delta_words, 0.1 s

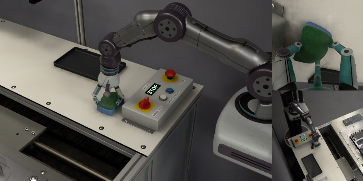R -94 814 1018, -9 99 4, -85 -10 52, 57, tips 0 -42 123, 28 16 123, -28 16 123. Camera 836, 1 60 80, 100 -1 0

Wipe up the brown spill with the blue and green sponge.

R right 16 down 1 away 28 tipaway 0 close 16t500507499i493496498m506497499
